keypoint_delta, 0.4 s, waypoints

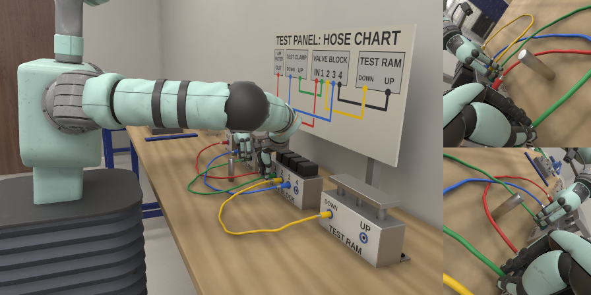R 129 360 980, 10 99 4, -33 0 94, 3, tips 18 29 105, 23 43 106, 5 47 105. L 73 358 1143, 10 99 3, -33 0 94, 3, tips 18 -32 106, 20 -46 106, 5 -49 106. Base. Camera 411, 0 27 96, 100 0 0

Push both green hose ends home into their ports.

R497502499501499494498499503t495496499i498510500m500508500 L497504499496499512504499490t496508499i501488500m500493499 B499500500
